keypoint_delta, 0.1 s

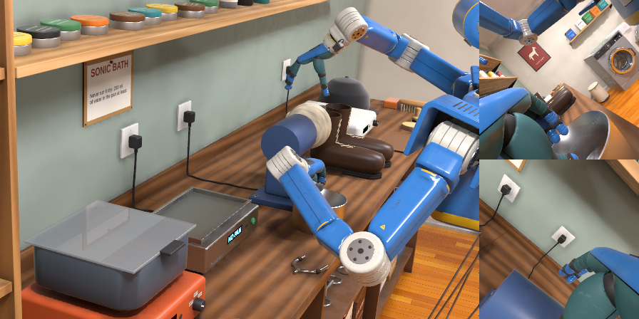R 225 459 2040, 0 100 0, -88 0 48, 96, tips 15 -12 123, 21 106 124, 4 106 125. L 252 688 1824, 23 88 42, -42 48 -77, 26, tips 15 -26 124, 21 -67 125, 4 -67 125. Camera 812, 2 32 95, 100 -7 0

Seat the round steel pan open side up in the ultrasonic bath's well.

R500500500 L491527491499498504493503498t500500500i500499500m500501500
